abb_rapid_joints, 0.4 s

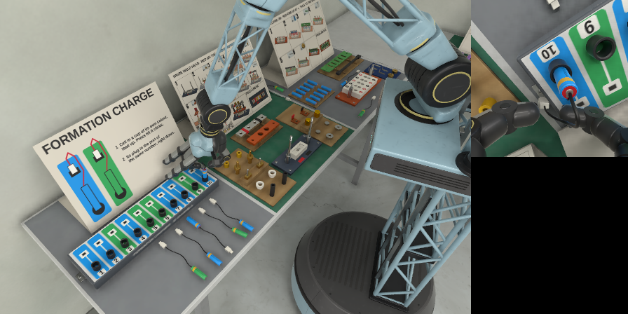R joints -26 46 -3 113 -20 13 5, 654 224 46, 18 -4 -98, 78 61 12, 21, tips 0 -23 158, 30 122 159, 0 21 160, -30 123 159. Torso joints 580. Base. Camera 245 956 915, 27 -66 -70, -92 -38 1
MoveAbsJ [-25.7,46.3,-2.8,113.2,-19.7,12.8,5.1], vmax, fine, tool0;
g_MoveTo 21.5;
Set_thumb [0.0,-23.5,157.6];
Set_index [30.3,122.4,159.1];
Set_middle [0.0,21.3,159.7];
Set_ring [-30.3,122.6,159.0];
Set_torso [580.2];
Set_base [0.0,0.0,0.0];

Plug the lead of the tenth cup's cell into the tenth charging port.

MoveAbsJ [-25.6,46.4,-2.8,113.0,-19.7,12.8,5.1], vmax, fine, tool0;
g_MoveTo 14.4;
Set_thumb [0.0,-18.5,157.6];
Set_index [30.3,124.4,157.1];
Set_middle [0.0,16.3,159.7];
Set_ring [-30.3,125.0,156.6];
